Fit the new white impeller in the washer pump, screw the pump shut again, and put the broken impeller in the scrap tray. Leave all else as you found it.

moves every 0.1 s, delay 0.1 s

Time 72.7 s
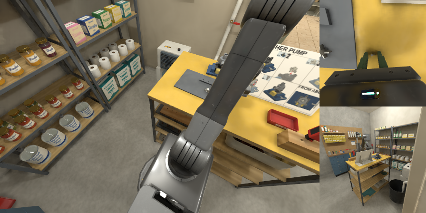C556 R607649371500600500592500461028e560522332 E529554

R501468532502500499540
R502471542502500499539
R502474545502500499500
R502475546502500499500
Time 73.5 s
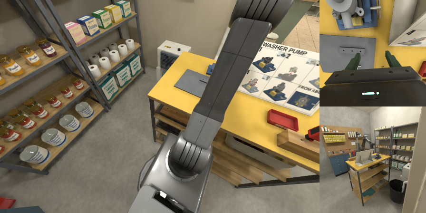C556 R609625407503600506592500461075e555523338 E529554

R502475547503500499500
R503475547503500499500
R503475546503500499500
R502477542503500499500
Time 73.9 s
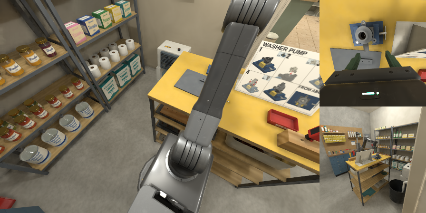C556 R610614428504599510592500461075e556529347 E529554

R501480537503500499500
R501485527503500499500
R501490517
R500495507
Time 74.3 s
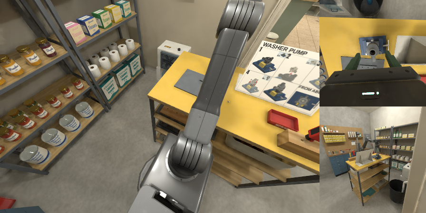C556 R610606442505599513592500461075e557538356 E529554

R500498501
hold
hold
hold
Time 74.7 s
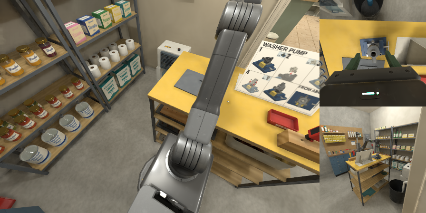C556 R611606444506599514592500461075e558539357 E529554

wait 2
R498510495
R497522492
R496532491
R496537491
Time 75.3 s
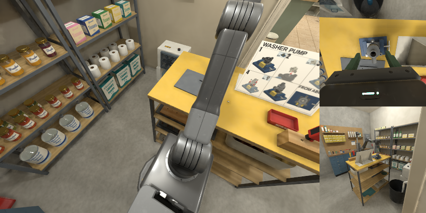C556 R610611442505599514592500461075e557538357 E529554

R498534495
R500527500
R500519501
R500512501
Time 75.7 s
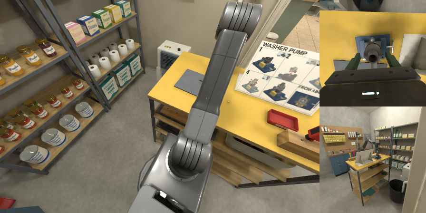C556 R609625440505599514592500461075e558540358 E529554

R500505500
R500501499
hold
R500499499500500500466
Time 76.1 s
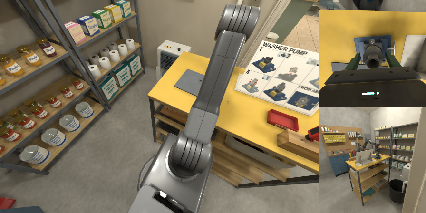C556 R609629441506599514592500461075e558541359 E529554

hold
hold
hold
hold
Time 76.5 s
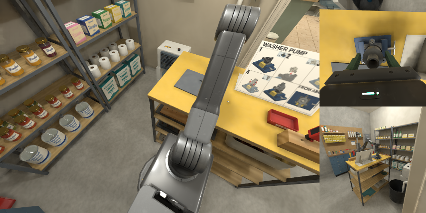C556 R609629441505599513592500461060e558541359 E529554

hold
R499499499
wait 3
R499498499
R499496499
R499495499
R499496499
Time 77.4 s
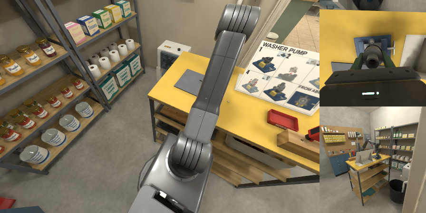C556 R609629441506599513592500461054e558541359 E529554

R499496499
R499495499
R499494499
R499493499
R499492499
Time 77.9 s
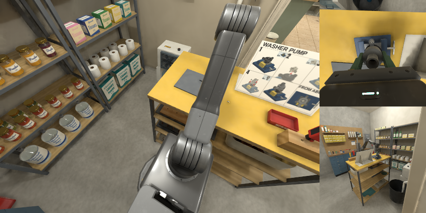C556 R609628441506599513592500461054e558541358 E529554

hold
R500499499
R500498499
hold
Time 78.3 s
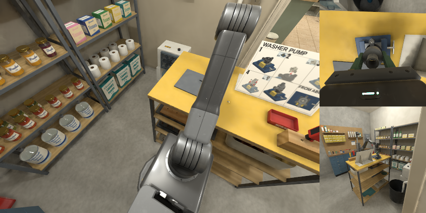C556 R609626441506599514592500461054e558540358 E529554

R500498499
hold
hold
R500494499
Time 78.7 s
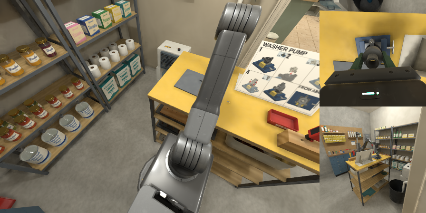C556 R609626441505599513592500461054e558540358 E529554

R500489499
R500486499
R499486499
R499486499
